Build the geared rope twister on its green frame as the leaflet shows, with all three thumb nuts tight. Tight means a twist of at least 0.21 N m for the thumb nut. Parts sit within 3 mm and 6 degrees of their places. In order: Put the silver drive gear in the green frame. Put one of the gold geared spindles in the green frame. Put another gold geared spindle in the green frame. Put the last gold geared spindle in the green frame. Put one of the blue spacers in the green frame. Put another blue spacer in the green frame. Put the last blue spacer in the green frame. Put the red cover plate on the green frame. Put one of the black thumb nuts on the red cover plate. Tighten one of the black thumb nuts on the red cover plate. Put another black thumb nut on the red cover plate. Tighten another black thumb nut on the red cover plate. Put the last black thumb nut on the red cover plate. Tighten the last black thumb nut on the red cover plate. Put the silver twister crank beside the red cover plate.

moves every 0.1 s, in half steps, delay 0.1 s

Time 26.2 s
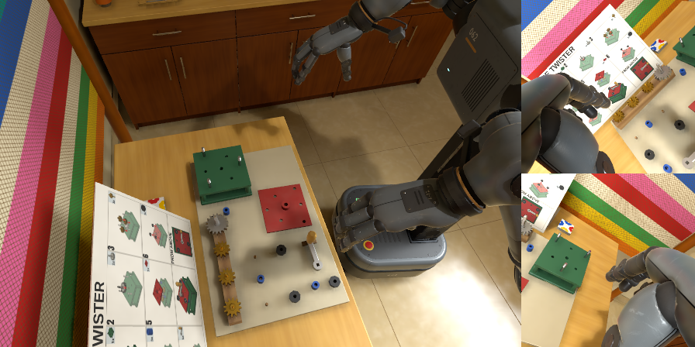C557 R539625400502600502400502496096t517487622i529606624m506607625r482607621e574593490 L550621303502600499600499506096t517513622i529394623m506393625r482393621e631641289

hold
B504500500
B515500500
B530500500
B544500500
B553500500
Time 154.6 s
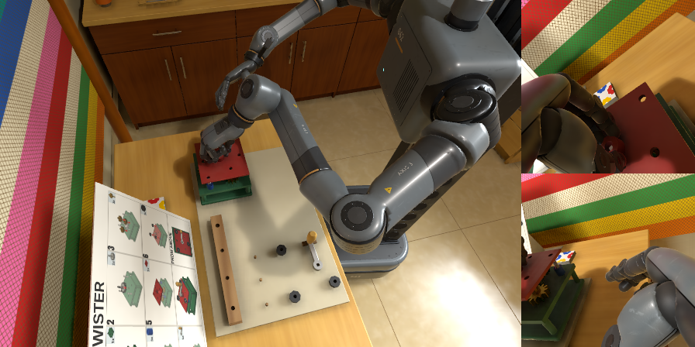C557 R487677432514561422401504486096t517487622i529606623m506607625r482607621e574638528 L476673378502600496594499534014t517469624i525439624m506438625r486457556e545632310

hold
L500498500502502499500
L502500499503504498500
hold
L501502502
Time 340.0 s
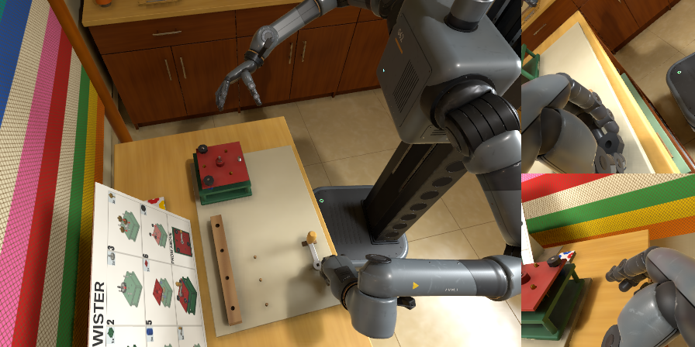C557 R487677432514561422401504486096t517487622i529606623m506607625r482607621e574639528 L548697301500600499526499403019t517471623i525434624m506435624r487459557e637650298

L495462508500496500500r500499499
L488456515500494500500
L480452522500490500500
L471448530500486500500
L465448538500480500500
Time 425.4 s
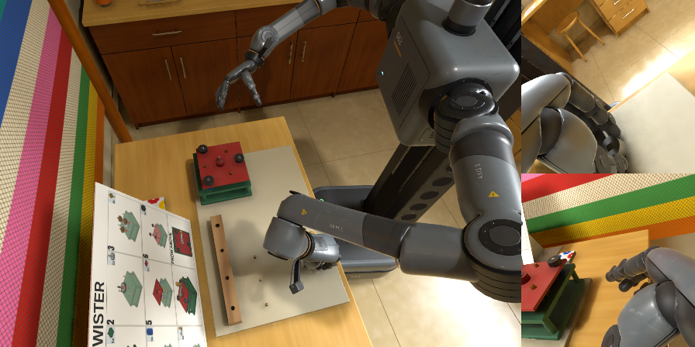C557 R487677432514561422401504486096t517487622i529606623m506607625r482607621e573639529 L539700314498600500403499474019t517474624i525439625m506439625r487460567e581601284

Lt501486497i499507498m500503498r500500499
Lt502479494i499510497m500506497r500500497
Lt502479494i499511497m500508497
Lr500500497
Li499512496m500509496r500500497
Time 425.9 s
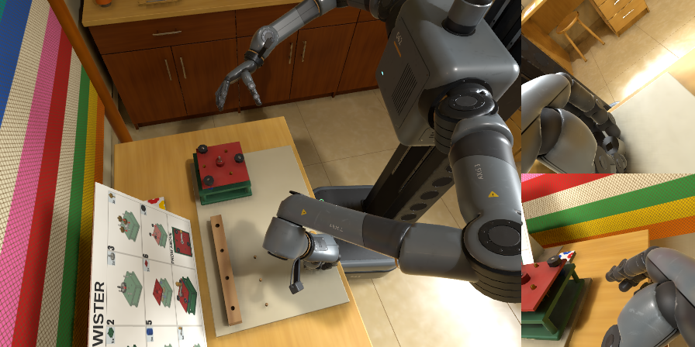C557 R487677432514561422401504486096t517487622i529606623m506607625r482607621e573639529 L539700314498600500403499474015t517471623i525439625m506439624r487460564e581601284

Lr500500497
Lr500500497
hold
Lt503480494m500508497r500499497
hold
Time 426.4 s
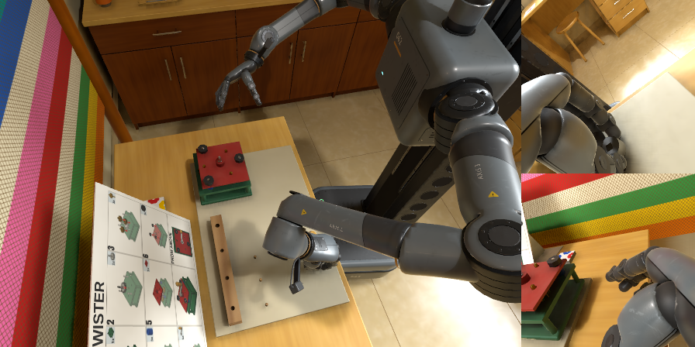C557 R487677432514561422401504486096t517487622i529606623m506607625r482607621e573639529 L539700314498600500403499474015t516471624i525440625m506440624r487460559e581601284

hold
Lr500499499
L501502502
hold
Lr500499499
Lt503477493i499512496m500509496
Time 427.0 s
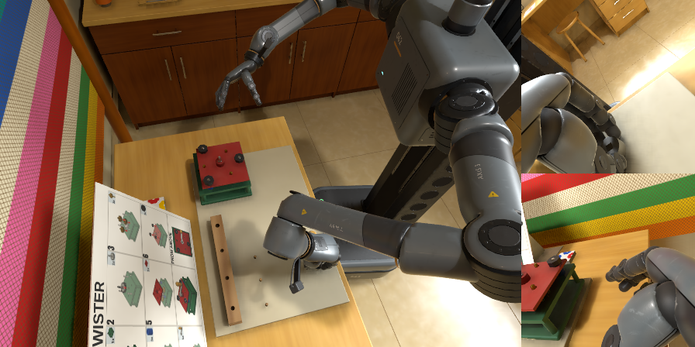C557 R487677432514561422401504486096t517487622i529606623m506607625r482607621e573639529 L539700314498600500403498474015t517471624i525440625m506440624r486457557e581601284

Lt503475491i499514495m500510495
L502500499t504473490m500511495
L500498500
L500494500i499515494
L500490500
L500490500
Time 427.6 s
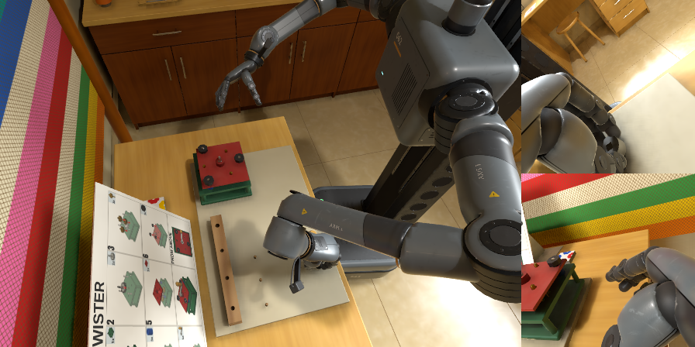C557 R487677432514561422401504486096t517487622i529606623m506607625r482607621e573639529 L539699314498600500403499474014t517471623i525440625m506440624r486457557e581601284

L500490500
L500488500
L500488500
L500492500
hold
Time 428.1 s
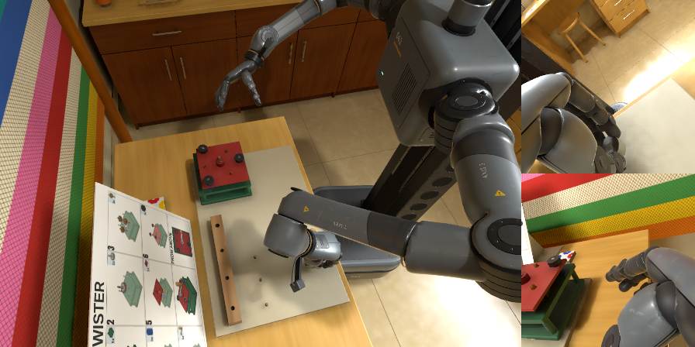C557 R487677432514561422401504486096t517487622i529606623m506607625r482607621e573639529 L539697314498600500403498474014t517471623i525440625m506440624r486457557e582600284

hold
hold
L498484504
L493468507
L489460512
L484460517
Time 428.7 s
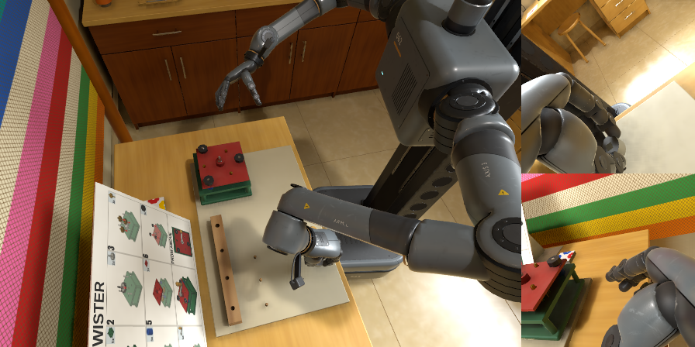C557 R487677432514561422401504486096t517487622i529606623m506607625r482607621e573639529 L538692315498600500403498474014t517471623i525440625m506440624r486457557e583598284

L479458520500498500500
L475458525
L471458530500496500500
L468460532
L464464534502496499500
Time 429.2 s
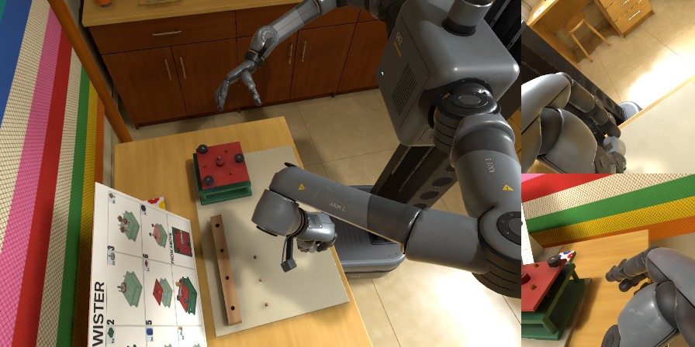C557 R487677432514561422401504486096t517487622i529606623m506607625r482607621e573639529 L532681321498600500404498472014t517471623i525440625m506440624r486457557e580597286

L463468535502494499500
L461470536500494500500
L462470538500496500500
L463470539500496500500e463492516
L463472539500496500500
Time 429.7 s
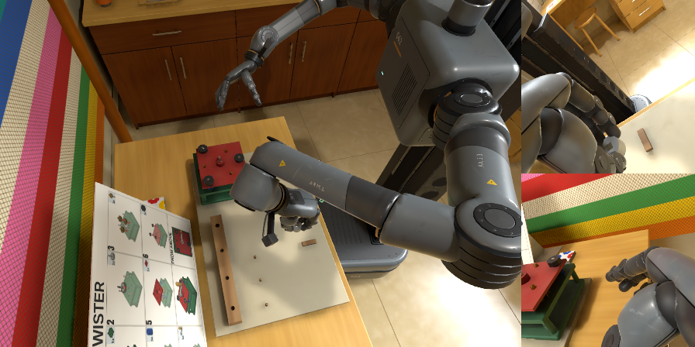C557 R487677432514561422401504486096t517487622i529606623m506607625r482607621e573639529 L521672331499600500405499468014t517471623i525440625m506440624r486457557e570596289

L460474539500494500500
L459476537
L460480539501496502500
L459484540501494502500
L457488541500494500500
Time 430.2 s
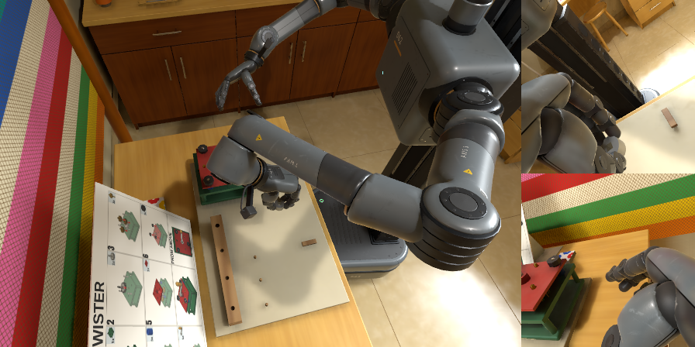C557 R487677432514561422401504486096t517487622i529606623m506607625r482607621e573639529 L511666342499600500407499464014t517471623i525440625m506440624r486457557e559597295

L455490542500494500500
L457492541501494502500
L457494541501494502500e462500533
L458496542501494502500
L458494542500494500500
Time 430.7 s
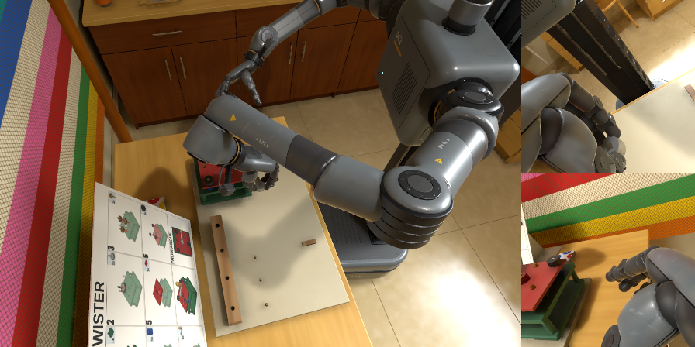C557 R487677432514561422401504486096t517487622i529606623m506607625r482607621e573639529 L499664353499600500409499458014t517470623i525440625m506440624r486457557e548598304

L456494544500494500500
L456496544501494502500
L458498542501494502500
L458498542501494502500
L458500542501494502500e467504549
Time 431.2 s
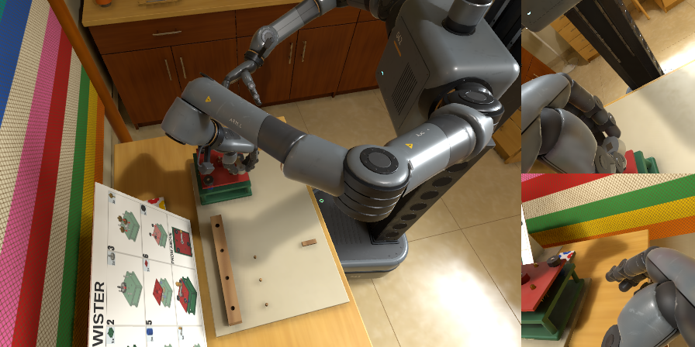C557 R487677432514561422401504486096t517487622i529606623m506607625r482607621e573639529 L487663365499600500412499453014t517470623i525440625m506440624r486457557e538601315

L457504541500494500500
L460506539
L467512534499496503500
L472516527
L478518521
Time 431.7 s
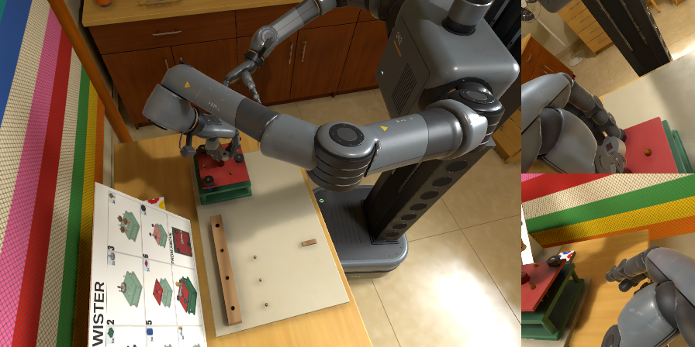C557 R487677432514561422401504486096t517487622i529606623m506607625r482607621e573639529 L477665375499600500414499449014t517470623i525440625m506440624r486457557e531604329

L483518515
L489516512
L494512506
L498508501
hold
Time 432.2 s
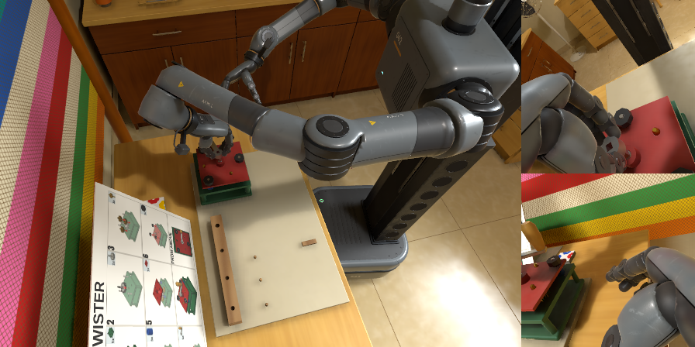C557 R487677432514561422401504486096t517487622i529606623m506607625r482607621e573639529 L473669378498600500414499449014t517470623i525440625m506440624r486457557e529607333

hold
L502500499
hold
hold
L503500501
L504502502
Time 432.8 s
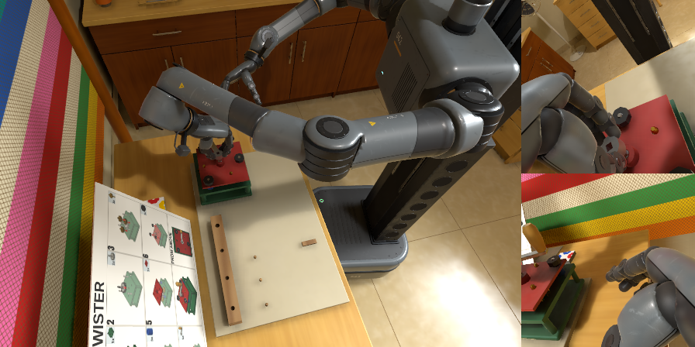C557 R487677432514561422401504486096t517487622i529606623m506607625r482607621e573639529 L474670378498600500414498449014t517470623i525440625m506440624r486457557e530607333

L504504502
L503504501
L502504499
L500504500
L500504500
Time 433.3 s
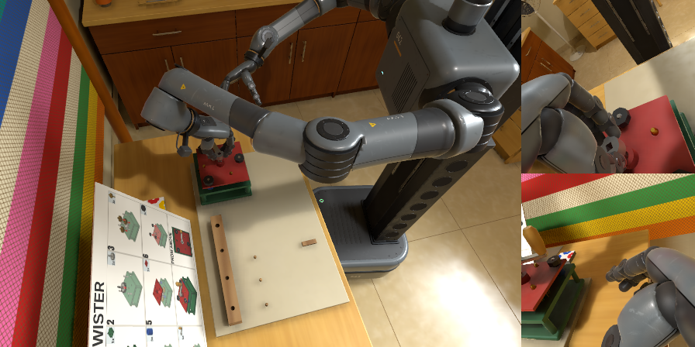C557 R487677432514561422401504486096t517487622i529606623m506607625r482607621e573639529 L474671378498600500414498449014t517470623i525440625m506440624r486457557e530607332

L500504500
L500506500
hold
L502504499
hold
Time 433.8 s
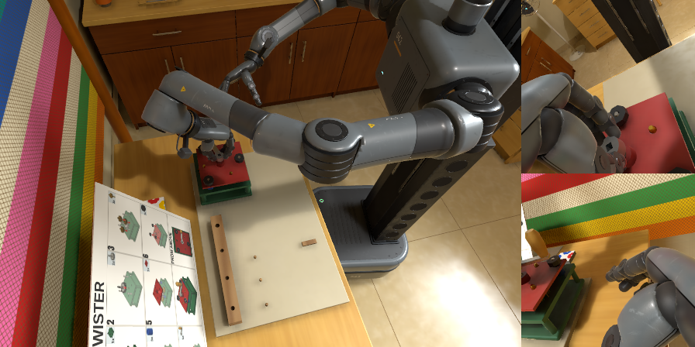C557 R487677432514561422401504486096t517487622i529606623m506607625r482607621e573639529 L474672378498600500414498449014t517470623i525440625m506440624r486457557e530608333

hold
hold
L500502500
L500504500
L500504500
L500504500e498496504
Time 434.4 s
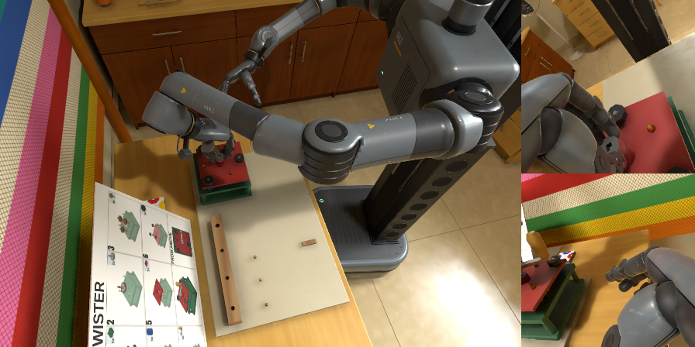C557 R487677432514561422401504486096t517487622i529606623m506607625r482607621e573639529 L474673378498600500414498449014t517470623i525440625m506440624r486457557e530609333

L500506500
L500506500
L500506500
L500504500
L502504499
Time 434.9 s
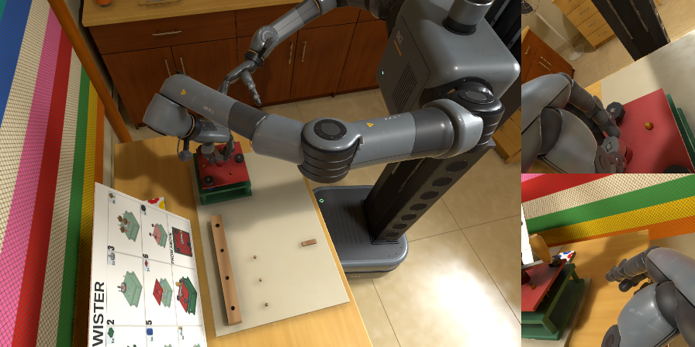C557 R487677432514561422401504486096t517487622i529606623m506607625r482607621e573639528 L474675378498600500414498449014t517470623i525440625m506440624r486457557e529609333

L502504499
L500506500
L500506500
hold
hold
L500508500t504471489i499517494m500513494
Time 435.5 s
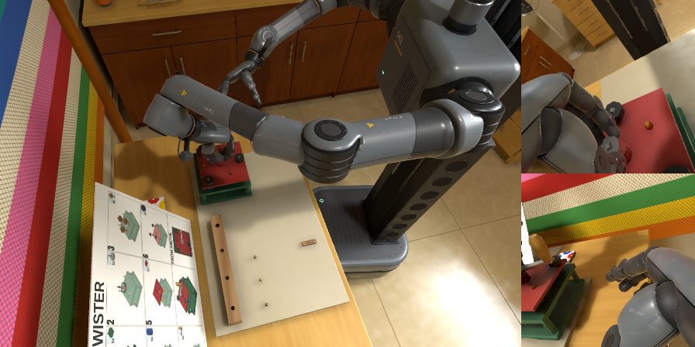C557 R487677432514561422401504486096t517487622i529606623m506607625r482607621e573639528 L474675378498600500414498449014t517470623i525440625m506440624r486457557e529609333

Lt504470488i499517493m500514493
L502510499
hold
L499510498
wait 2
L499508498
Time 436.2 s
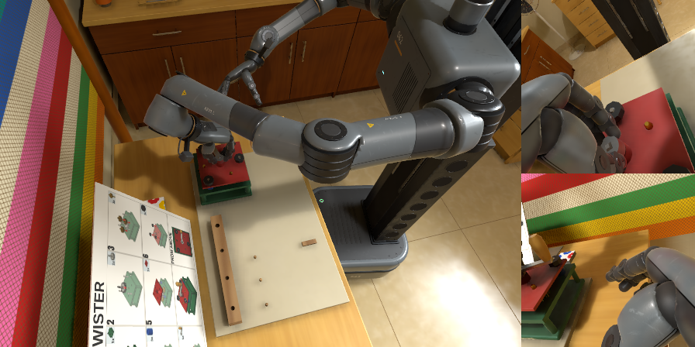C557 R487677432514561422401504486096t517487622i529606623m506607625r482607621e573639528 L474675378498600500414498449014t517471623i525440625m506440624r486457557e529609333

L499504498
L502504499500504500500
L502502499500508500500
L499502498500512500500
L499502498499516498500
L500502500500520500500
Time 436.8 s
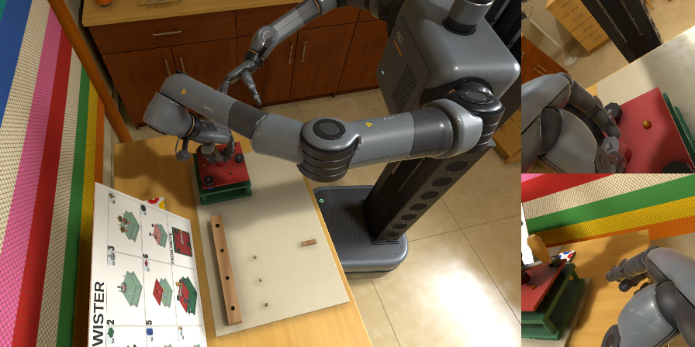C557 R487677432514561422401504486096t517487622i529606623m506607625r482607621e573639529 L474675378498600500410499457014t517471623i525440625m506440624r486457557e529610335

L500502500500520500500
L501502497500520500500
L501500497500520500500
L499500498500520500500t504472489i499516494m500512494
L499502498500518500500e497494518
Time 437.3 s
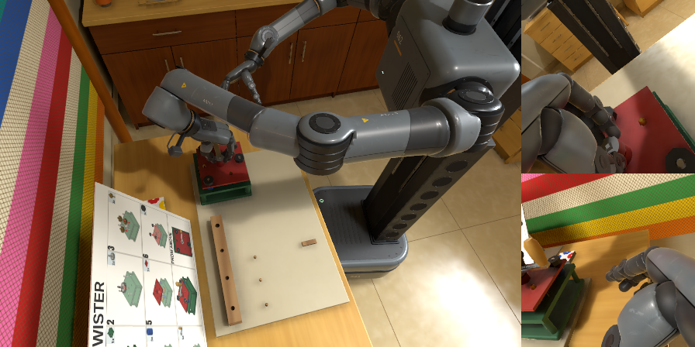C557 R487677432514561422401504486096t517487622i529606623m506607625r482607621e573639529 L474675379499600501403499474014t517471623i525440625m506440624r486457557e528610339

L500502500498516501500t503477493i499513496m500509496
L500500500498512501500t503477492i499514495
Lt503474491i499516494m500511495
Lt502475491i499515494m500510495
Lt502478493i499513495m500509496
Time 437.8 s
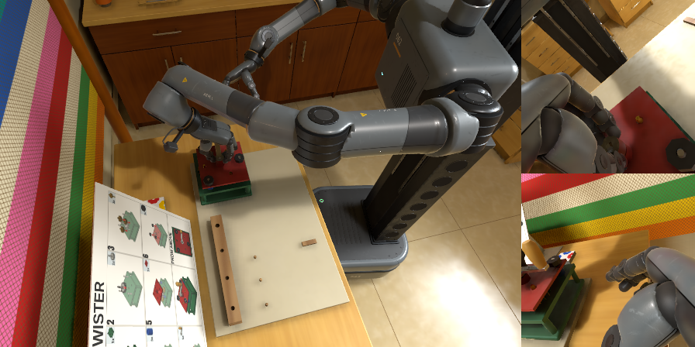C557 R487677432514561422401504486096t517487622i529606623m506607625r482607621e573639529 L474675379498600501402498482014t518471624i525440625m506440624r486457557e527609341

Lt502475491i499515494m500510495
Lt503473490m500511495
hold
L499502498500496500500
L499504498500492500500t502477492i499514495m500509496
L500504500500490500500
L500504500500492500500t503474490i499515494m500511495
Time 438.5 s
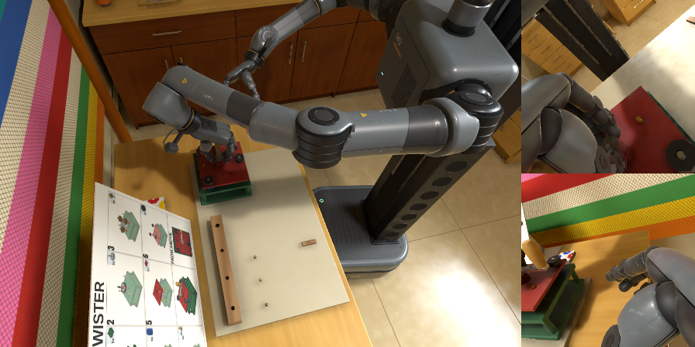C557 R487677432514561422401504486096t517487622i529606623m506607625r482607621e573639529 L474675379498600500402498479014t517471624i525440625m506440624r486457557e528610341

Lt504471489i499517494m500512494
L499504498500498500500t504469488i499517493m500513494
hold
hold
L499502498t502484495i499509497m500507497
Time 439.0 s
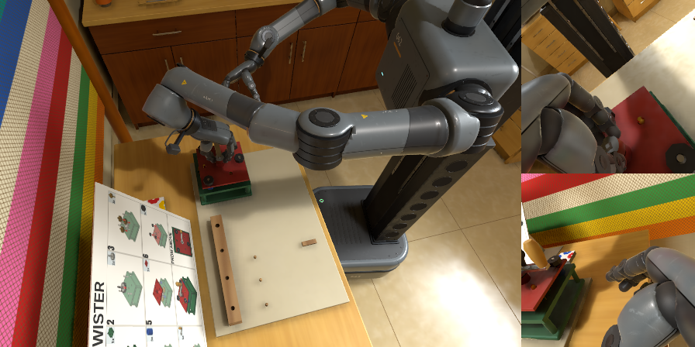C557 R487677432514561422401504486096t517487622i529606623m506607625r482607621e573639529 L474675379498600500403498476014t517471624i525440625m506440624r486457557e528610340

Lt501500500i500500501m500501500
Lt500501500i500499500m500499500
Lt500501500i500499500m500498500
Lt500501500i500498500m500498500
L502498499t500502500i500498500m500497500
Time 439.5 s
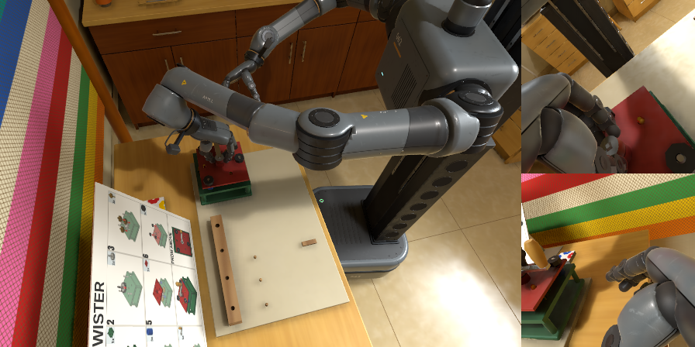C557 R487677432514561422401504486096t517487622i529606623m506607625r482607621e573639529 L474675379498600500403498476019t517473624i525437625m506437624r486457557e528610340

L502488499t500508500i501490499m500491500r500501504
L500476500t500510500i501487499m500487500r500501505
L502468499t500507500i501490500m500490500r500501505
L502462499t500498500i500499500m500499500r500501505
L503460493t500501500i500498500m500498500r500501505
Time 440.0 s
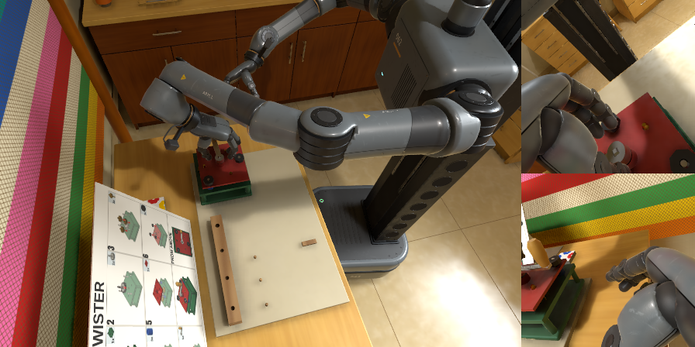C557 R487677432514561422401504486096t517487622i529606623m506607625r482607621e573639529 L474669378498600500403498476039t517481624i526426625m506426624r487459562e528607339

L505458490t500505500i501494500m500494500r500501504
L508458486
L508458483t500501500i500499500m500499500e507474481
L511462479500494500500t500504500i500497500m500497500
L511464477500490500500t500506500i501494500m500494500
